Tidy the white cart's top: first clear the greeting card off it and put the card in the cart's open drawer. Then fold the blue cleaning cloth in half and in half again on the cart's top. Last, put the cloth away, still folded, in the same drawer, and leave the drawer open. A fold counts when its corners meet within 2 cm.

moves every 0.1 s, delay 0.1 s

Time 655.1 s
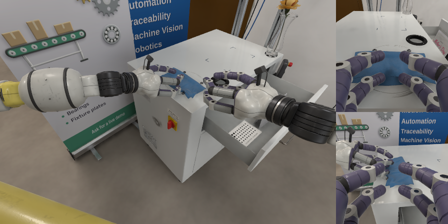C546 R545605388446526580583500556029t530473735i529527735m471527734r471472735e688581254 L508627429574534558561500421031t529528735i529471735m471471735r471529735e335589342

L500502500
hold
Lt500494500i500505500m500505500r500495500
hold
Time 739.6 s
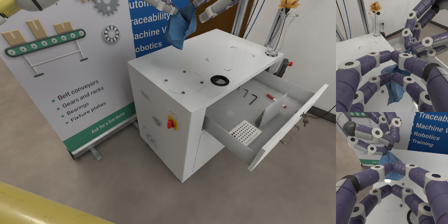C546 R533549430443564551567500575000t530491735i529514735m471508736r471489735e606471275 L508547447587547513514500401000t529507736i529488736m471487735r471512736e356547357

hold
hold
hold
hold
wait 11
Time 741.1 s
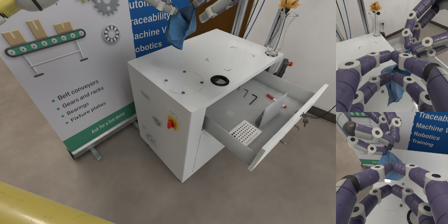C546 R533549430443564551567500575000t530491735i529514735m471508736r471489735e606471275 L508547447587547513514500401000t529507736i529488736m471487735r471512736e356547357

hold
hold
hold
hold
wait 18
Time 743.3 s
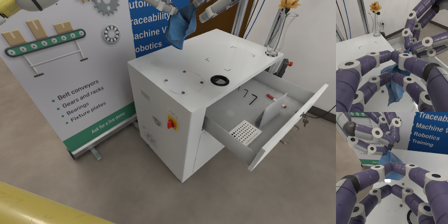C546 R533549431443564551567500575000t530491735i529514735m471508736r471489735e606471275 L508547447587547513514500401000t529507736i529488736m471487735r471512736e356547357

hold
hold
hold
hold
hold
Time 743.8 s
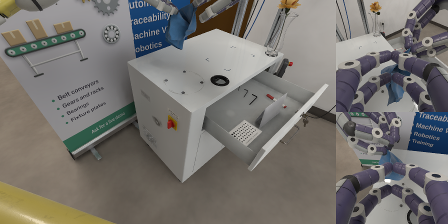C546 R533549430443564551567500575000t530491735i529514735m471508736r471489735e606471275 L508547447587547513514500401000t529507736i529488736m471487735r471512736e356547357

hold
hold
hold
hold
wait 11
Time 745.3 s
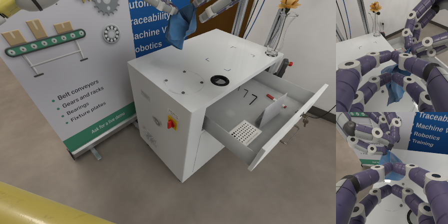C546 R533549431443564551567500575000t530491735i529514735m471508736r471489735e606471275 L508547447587547513514500401000t529507736i529488736m471487735r471512736e356547357

hold
hold
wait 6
Lt500484493i500524489m500522490r500478490
Lt500494495i500513492m500512493r500488493
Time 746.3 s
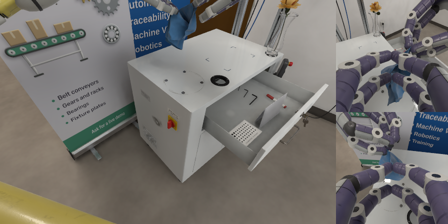C546 R533549431443564551567500575000t530491735i529514735m471508736r471489735e606471275 L508547447587547513514500401000t529507736i529488736m471487735r471512736e356547357

Lt500509498i500497497m500497497r500504497
Lt500512499i500488499m500488499r500512499
Lt500515501i500487501m500487501r500514501
Li500490501
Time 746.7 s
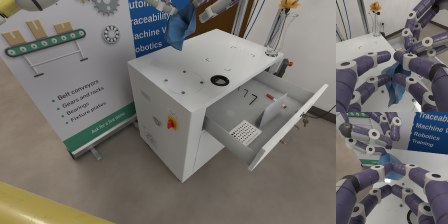C546 R533549431443564551567500575000t530491735i529514735m471508736r471489735e606471275 L508547447587547513514500401010t529518734i529482734m471481733r471519734e356547357

Lm500497500r500503500
hold
Lr500499500
hold
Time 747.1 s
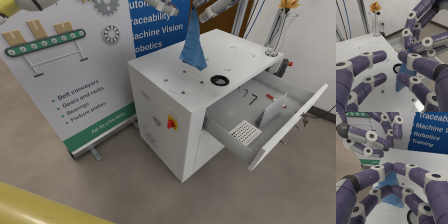C546 R533549431443564551567500575000t530491735i529514735m471508736r471489735e606471275 L508547447587547513514500401024t529525735i529475735m471475734r471525734e356547357

hold
Lm500500501
hold
L498501500
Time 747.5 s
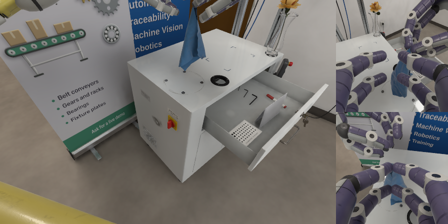C546 R533549430443564551567500575000t530491735i529514735m471508736r471489735e606471275 L508547447587547513514500401024t529525735i529475735m471475735r471525735e356547357

L496501501
L493502502
R500500500501500500500 L490502502
R500500500502500501500 L486504502
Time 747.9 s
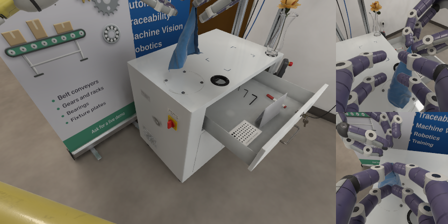C546 R533549431443564551567500575000t530491735i529514735m471508736r471489735e606471275 L506547447587547513514500401024t529525735i529475735m471475735r471525735e356547357

R500500500503501503500 L484505502
R500501500505502506500 L483507502500501499500
R499502500507502509500e532508496 L482509501500502498500
R499503499510502510500e542514497 L482511500500502497500
